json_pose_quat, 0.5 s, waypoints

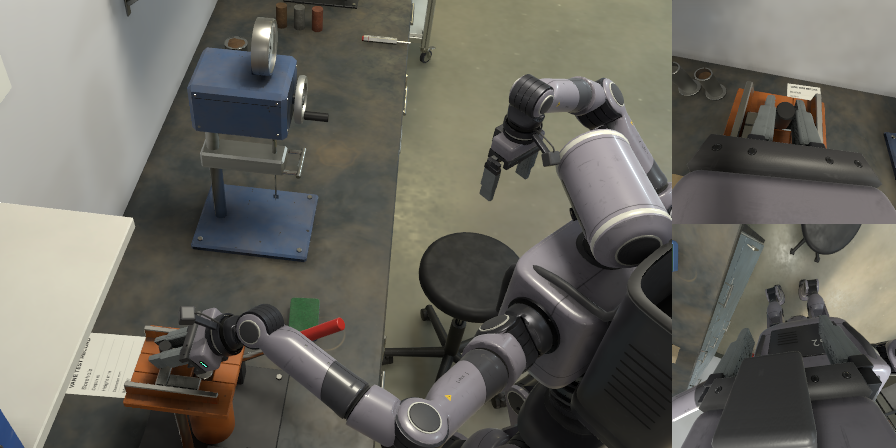R 276 41 1257, 0 0 -100, 0 -100 0, 94. L 395 748 1159, 59 59 -54, 71 -71 0, 26. Camera -284 960 2219, 51 -44 -74, -62 -78 4
{"right": {"position": [0.276, 0.041, 1.257], "rotation": [0.000, -1.000, -0.001, 0.000], "gripper": 0.094}, "left": {"position": [0.395, 0.748, 1.159], "rotation": [0.183, -0.812, -0.336, -0.441], "gripper": 0.026}}

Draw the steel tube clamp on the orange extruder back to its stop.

{"left": {"position": [0.412, 0.766, 1.160], "rotation": [0.184, -0.811, -0.336, -0.442], "gripper": 0.001}}
